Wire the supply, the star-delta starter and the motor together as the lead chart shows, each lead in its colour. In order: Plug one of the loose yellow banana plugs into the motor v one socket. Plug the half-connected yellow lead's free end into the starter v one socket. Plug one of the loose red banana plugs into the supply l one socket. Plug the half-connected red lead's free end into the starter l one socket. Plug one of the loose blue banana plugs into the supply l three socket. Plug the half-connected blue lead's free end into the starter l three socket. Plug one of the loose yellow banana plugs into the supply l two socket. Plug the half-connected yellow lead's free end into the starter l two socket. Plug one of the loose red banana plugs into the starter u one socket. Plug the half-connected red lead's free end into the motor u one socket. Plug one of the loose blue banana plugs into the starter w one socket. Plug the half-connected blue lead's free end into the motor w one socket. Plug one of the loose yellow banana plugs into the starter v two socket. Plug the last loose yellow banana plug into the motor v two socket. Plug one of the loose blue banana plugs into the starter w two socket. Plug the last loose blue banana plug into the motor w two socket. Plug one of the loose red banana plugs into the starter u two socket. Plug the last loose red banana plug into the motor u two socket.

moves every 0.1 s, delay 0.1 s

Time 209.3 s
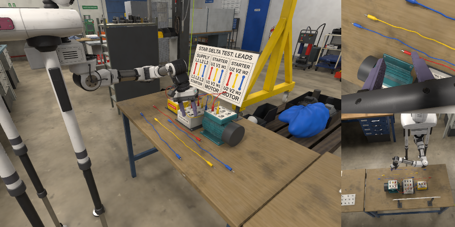C528 R521607441523595480411529535050e465581527

R481526474475484512500e483548502
R482524476475484511500
R483523477476483511500
R485524476476483511500
R486527477477485511500
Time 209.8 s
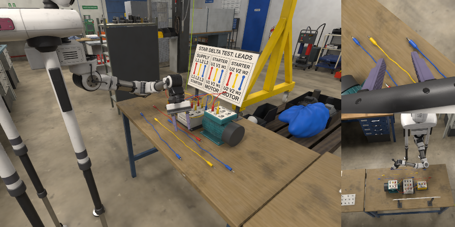C528 R512620428516583446401516496050e454607527

R488527480479487509500
R490527484483489507500e466542490
R493526488487491506500
R495524492492495504500
R498520496496497502500
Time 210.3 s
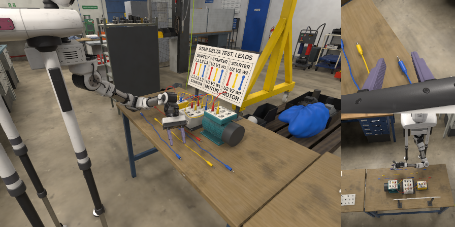C528 R508633421517568428403500477050e438628522

R499514499
R500509500
hold
hold
hold
